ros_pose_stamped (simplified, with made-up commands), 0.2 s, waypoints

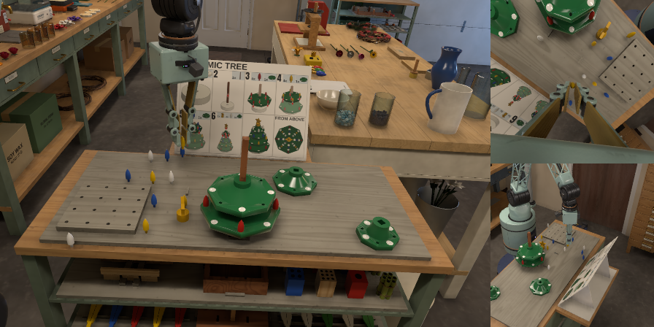R 609 -250 144, 2 0 -100, -53 85 -1, 13. Camera -282 -390 613, 85 -3 -52, 0 -100 6
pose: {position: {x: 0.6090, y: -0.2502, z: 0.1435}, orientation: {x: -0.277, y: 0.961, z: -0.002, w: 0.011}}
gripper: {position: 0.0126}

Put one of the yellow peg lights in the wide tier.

pose: {position: {x: 0.5568, y: -0.2946, z: 0.1555}, orientation: {x: -0.281, y: 0.960, z: 0.000, w: -0.001}}
gripper: {position: 0.0089}
